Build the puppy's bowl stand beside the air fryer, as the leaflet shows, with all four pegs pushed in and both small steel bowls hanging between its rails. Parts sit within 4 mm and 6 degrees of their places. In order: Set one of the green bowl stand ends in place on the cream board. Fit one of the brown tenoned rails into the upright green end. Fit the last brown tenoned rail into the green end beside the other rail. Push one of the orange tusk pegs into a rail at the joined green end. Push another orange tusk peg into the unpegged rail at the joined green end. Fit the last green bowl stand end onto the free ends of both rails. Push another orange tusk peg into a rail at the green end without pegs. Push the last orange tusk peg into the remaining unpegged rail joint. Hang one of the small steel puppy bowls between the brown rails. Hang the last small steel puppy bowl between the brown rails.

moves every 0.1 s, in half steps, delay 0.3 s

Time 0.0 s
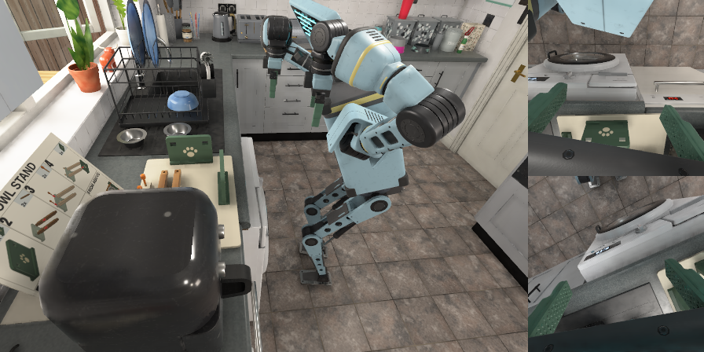C540 R516611510500600499491499400110e521588580 L544598438500600500491500400110e590565380

hold
B500501501
B502504505
B503508511
B505512517
B506516522
B507520527
B508524532
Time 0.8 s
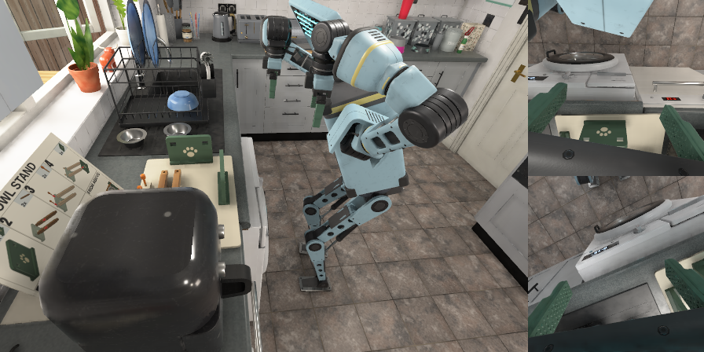C540 R515611507500600499493499400110e519588577 L544598436500600500492500400110e592565378

B510527536
B511529540
B511532543
B512534547
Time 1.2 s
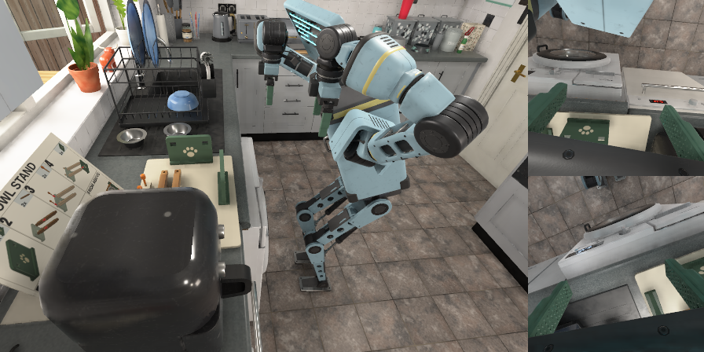C540 R511611492500600499501499400110e510588562 L546598423500600500500500400110e598565370

B512536549
B513538551
B513539552
B513540553
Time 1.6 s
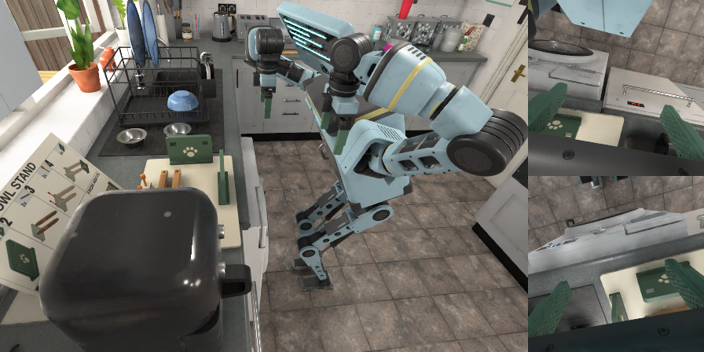C540 R508611467500600499514499401110e498588536 L551598402500600500513500401110e609566356

B513540554
B513539554
B513538552
B513537550
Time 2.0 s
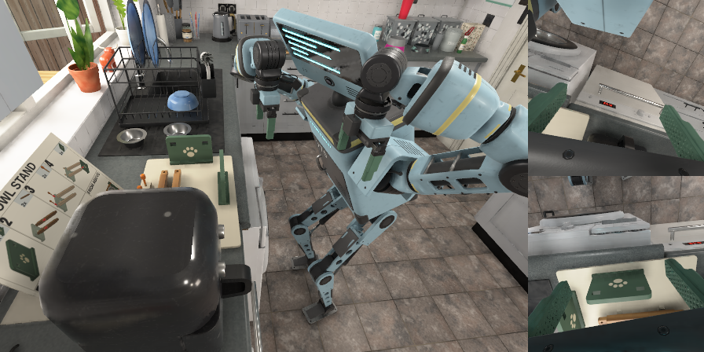C540 R508611435500600499529499404110e487588503 L560598378500600500528500404110e625566342

B513536549
B512534547
B511532543
B510529539
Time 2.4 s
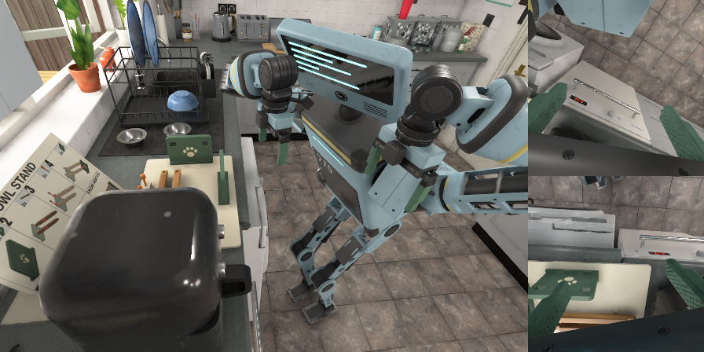C540 R513611405500600500543500410110e482588468 L574598357500600500543500410110e644566331

B509526535
B508522531
B507519526
B506515521
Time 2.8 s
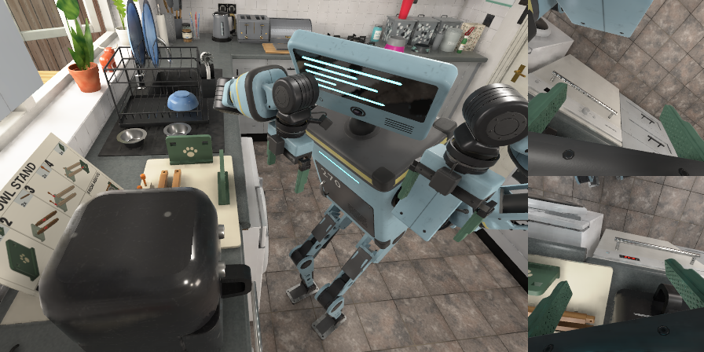C540 R521611379500600500555500416110e482588438 L588598340500600501554500416110e660566324

B505512515
B503508510
hold
hold
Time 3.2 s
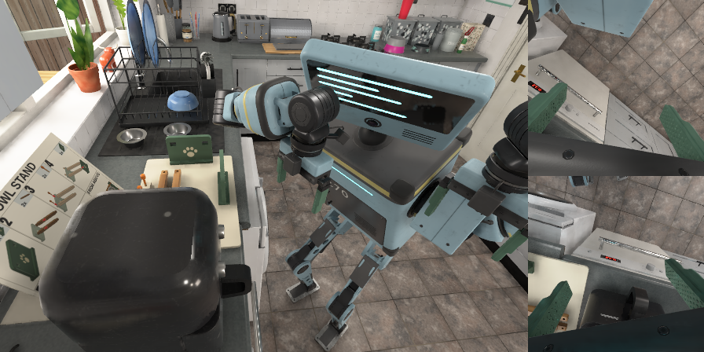C540 R528611365500600500562500421110e484588420 L597598331500600501561500421110e671566321

hold
hold
hold
hold
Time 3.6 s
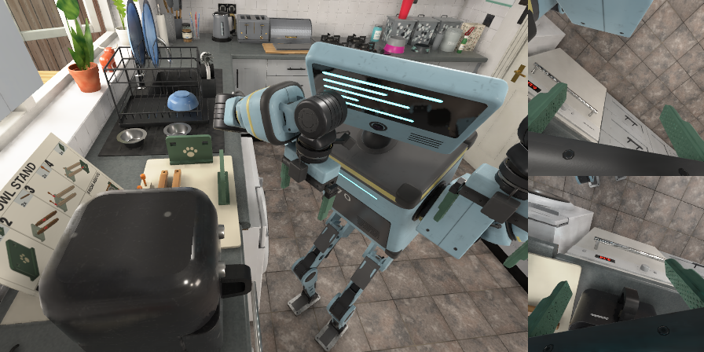C540 R529611362500600500563500422110e485588416 L600598329500600501562500422110e673566320

hold
hold
R500496500 L500496500
R502484501e503500493 L502486501e497498478
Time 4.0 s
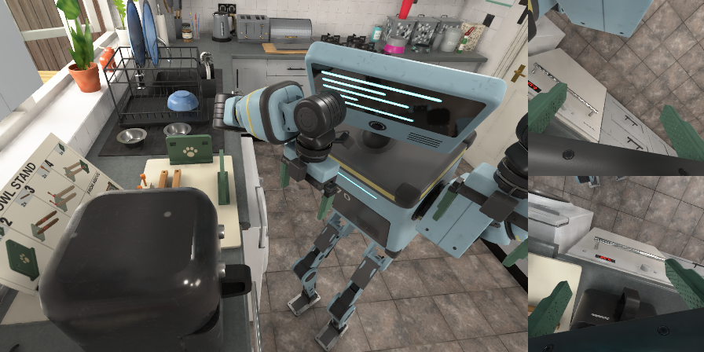C540 R529611362500600499563499422110e484588416 L599598329500600500562500422110e673565320

R502466501499500502500e506490488 L503470503499500502500e494488466
R502452501e511472495 L502454501e496472472
R502444501e513456503 L504444501e496460484
R503442503498500500500e516450507 L503444503498500500500e499454494
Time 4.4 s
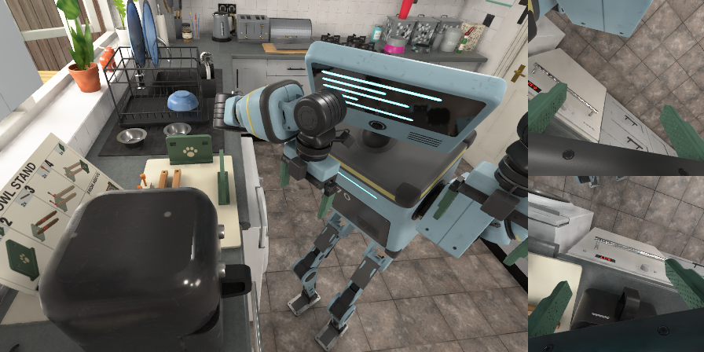C540 R530609362500600499563499422110e485588416 L600597329500600500562500422110e673565318

R502452501e515454511 L500454502e504454499
R500462500e513460511 L500462500e504456501
R500464500e515462511 L500464498e505456503
R498468500e515464513 L500464498e505456503
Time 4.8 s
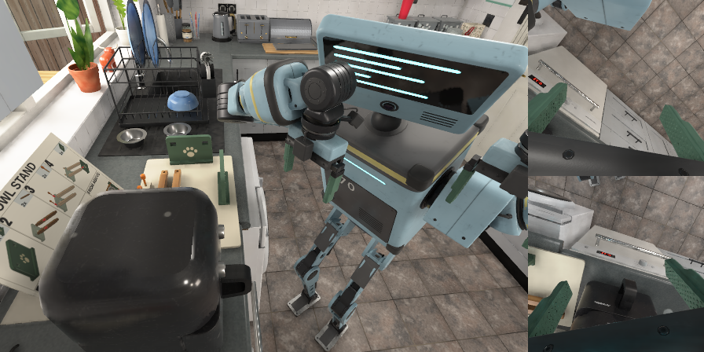C540 R530597362499600498563499422110e488579416 L600585330499600499562500422110e672558315

R498474499502500500500e518468514 L497470497502500500500e503454503
R495490495503500497500e515480513 L493486496503500497500e500462500
R495506495 L492502494e495482495
hold
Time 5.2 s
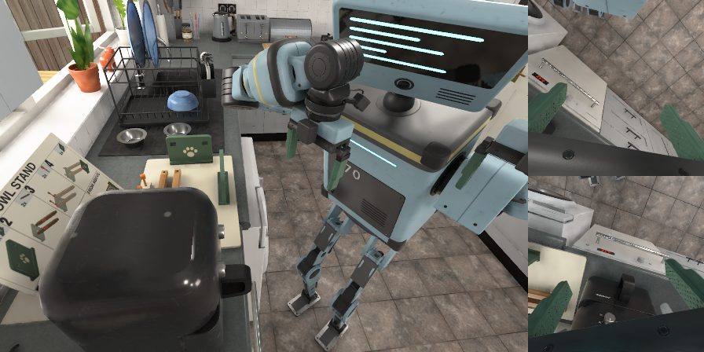C540 R530589363499600498563499422110e491571418 L601577330499600499562500422110e673548315

R498502499
hold
L503496503
hold
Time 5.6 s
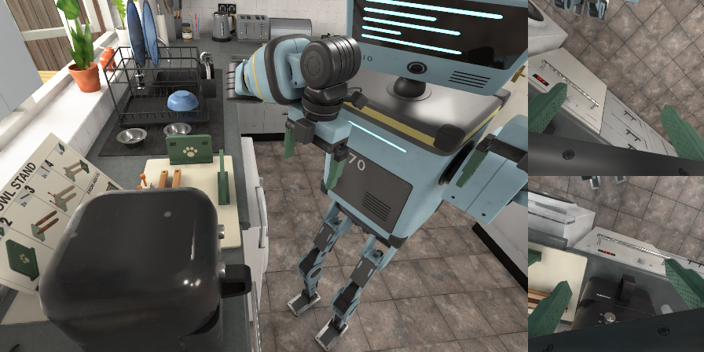C540 R529589362501600500563500422110e492569420 L599576329501600501562500421110e672543315

L500500500500498500500
L501500498502496501500
L503502497505496503500
L505504495505494505500e515510501
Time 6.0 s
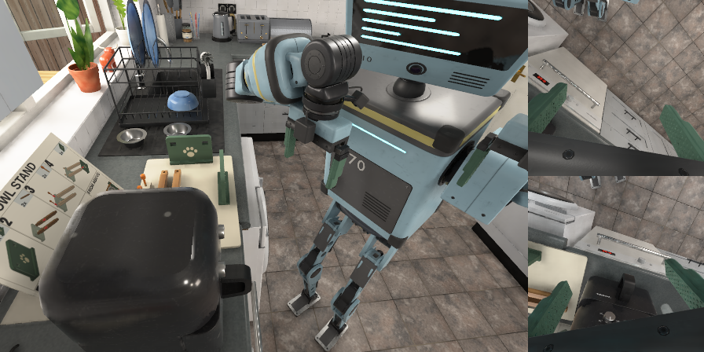C540 R529588362500600499563499422110e492569420 L600576329500600500562500422110e672543315

L504506493508492506500
L506506492510490508500e521516503
L506508490512488507500e523518503
L506510488512486509500e525520502
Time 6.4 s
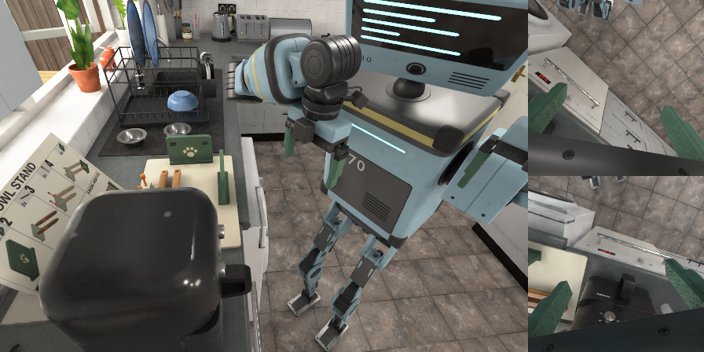C540 R529588362500600499563499422110e492569420 L600576328498600503565503424110e674545315

L506510488515486511500e526526498
L506512488517486510500e528530498
L504516489519484512500e528536496
L502518489520484514500e528540496
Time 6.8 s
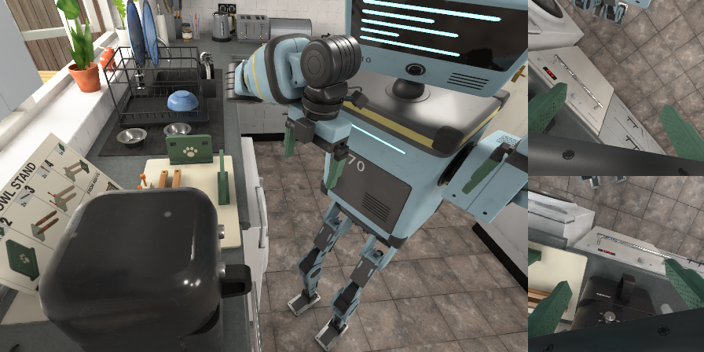C540 R529588362500600499563499422110e492569420 L601578326492599511571514431110e679549315

L500518490522484513500e527542494
L498518490524484513500e524544490
L494520493526486514500e522548491
L490522494528486514500e520550489
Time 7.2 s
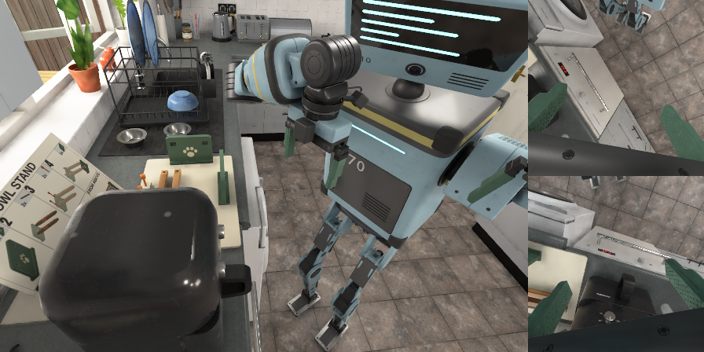C540 R529588362500600499563499422110e492569420 L602581324481595524576530442110e685556314

L487522497530488514500e513554485
L484518500528490514500e511552485
L480522501529490512500
L476520504531492511500
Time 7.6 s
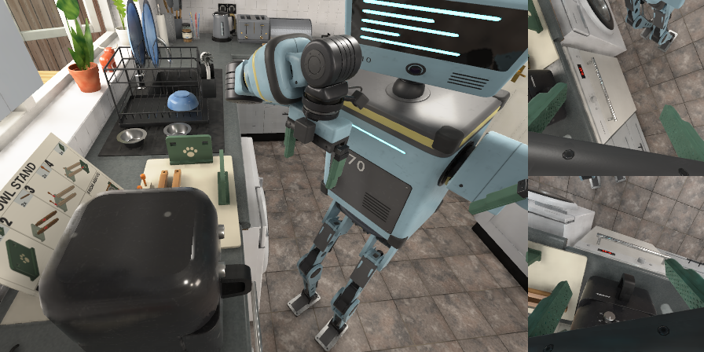C540 R529588362500600499563499422110e492569420 L601586322468586539578547459110e689567311

L471520509531494509500e495552479
L468518512530496507500e488554474
L467516516530498507500e486550477
L465516518528498506500e478542476
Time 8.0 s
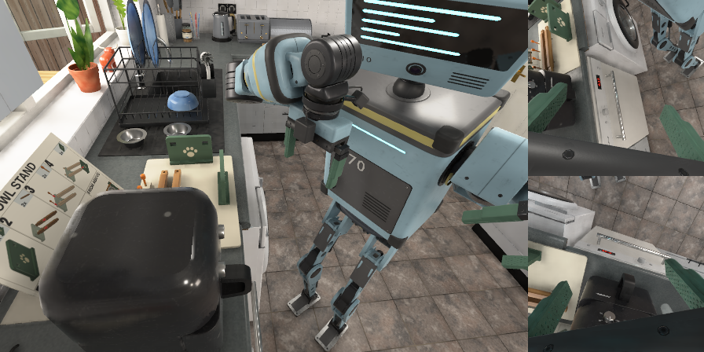C540 R529588362500600499563499422110e492569420 L596590322457572554575562477110e690578308

L464514521528500504500e476538475
L462514523527502502500e471532474
L461514526524502498500
L462512530524502496500
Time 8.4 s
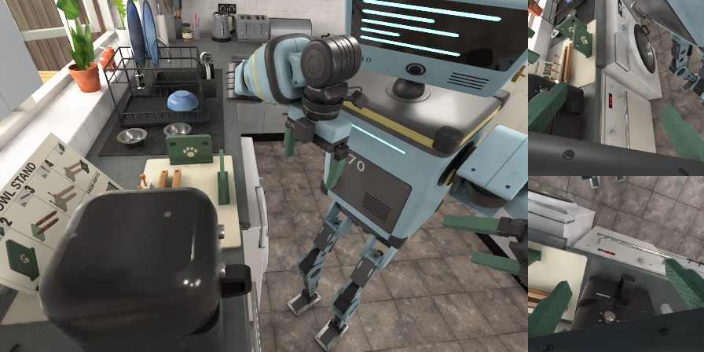C540 R529588362500600499563499422110e492569420 L589593325452556568572569494110e687588302

L464508531522504497500e468518477
L466510531519504495500e466512479
L467510532517506494500e462510478
L468512532515506492500e462508480
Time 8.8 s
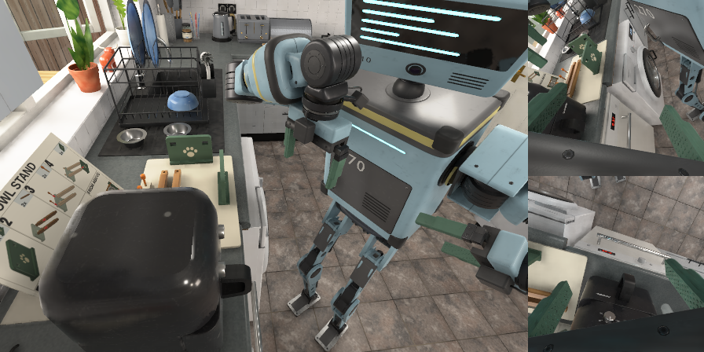C540 R529588362500600499563499422110e492569420 L581596331454542578572569506110e680595297

L472510531513504493500e470502485
L476510530510504491500e468500485
L480510527510504491500e474496487
L481508523508502492500
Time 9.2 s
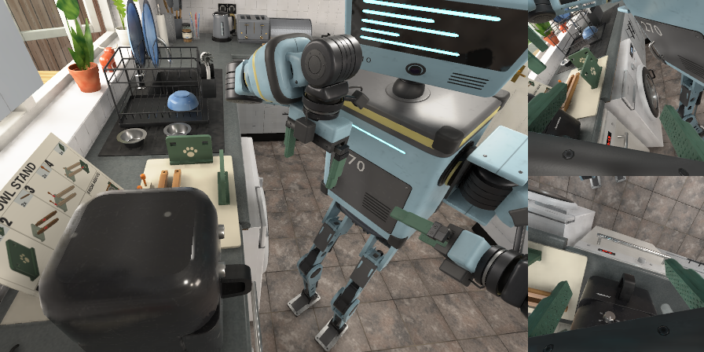C540 R529588362500600499563500422110e492569420 L574598338458534584576564512110e672598293

L484508520506502492500
L486510518504502493500e480496492
L490508517503502495500e482492494
L491504514503502495500e486494495
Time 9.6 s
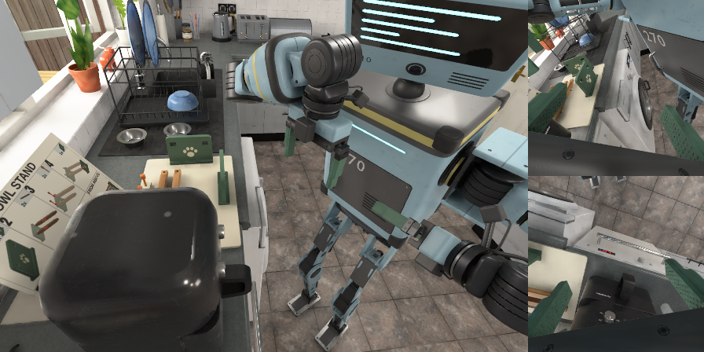C540 R529588362500600499563499422110e492569420 L570600344463530588580558514110e666597290

L494506510e489498496
L497502505501500498500
L499502502
hold
